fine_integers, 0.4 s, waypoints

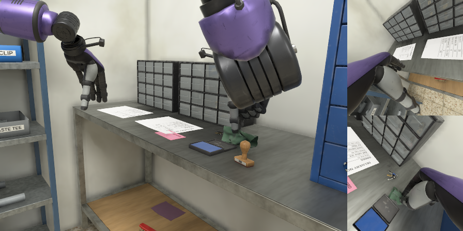R 653 -633 946, -20 12 -97, 83 -51 -23, 0, tips 27 72 216, 28 97 218, 12 79 110, -17 75 98, -39 74 89. L 764 -24 1009, 0 0 -100, -100 0 0, 168, tips 26 19 216, 37 -182 218, 7 -183 219, -22 -184 213, -49 -181 180. Camera -349 -502 1207, 97 11 -22, 11 -99 1
65272,-63343,94629,-25625,-14363,1694,0,2679,7163,21565,2850,9659,21770,1166,7918,10986,-1734,7483,9778,-3852,7367,8907,76421,-2367,100893,22209,-22198,15,16800,2644,1859,21618,3682,-18247,21827,700,-18306,21923,-2186,-18394,21277,-4904,-18085,17996

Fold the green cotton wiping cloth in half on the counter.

65687,-63521,94196,-25384,-14956,1668,18,2801,8662,21043,3101,8086,21195,1156,7931,10997,-1748,7450,9767,-3753,7295,8938,76452,-2390,100880,22218,-22206,9,16800,2643,1858,21618,3682,-18247,21827,700,-18306,21923,-2186,-18394,21277,-4904,-18085,17996
